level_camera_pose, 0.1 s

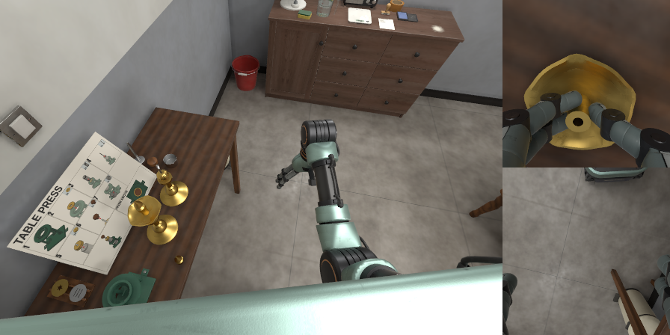R 166 675 379, 0 100 0, -100 0 -10, 126, tips 0 -75 146, 12 74 147, -12 74 147. L -622 881 -63, -7 100 3, 9 3 -100, 9, tips 0 10 145, 12 -12 146, -12 -20 146. Base. Camera 1693, 0 84 54, 100 0 0
R541669345500600500400500490126t500500500i500500500m500500500 L344720234493600503509503400009t500500500i500500500m500500500 B500500500

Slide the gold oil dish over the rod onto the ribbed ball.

R542669345500600500400500490126 L345719234493600503509503400000t500483491i500514494m500514495
